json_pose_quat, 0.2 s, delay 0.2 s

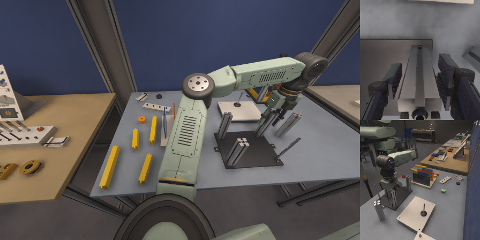R 505 -517 107, -1 0 -100, -20 -98 0, 46. Base. Camera 235 -22 500, 69 -19 -70, -27 -96 0
{"arm": {"position": [0.505, -0.517, 0.107], "rotation": [0.001, 0.995, -0.101, -0.004], "gripper": 0.046}, "base": [0.000, 0.000, 0.000]}

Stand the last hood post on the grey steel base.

{"arm": {"position": [0.504, -0.516, 0.149], "rotation": [0.000, 0.995, -0.100, -0.005]}}
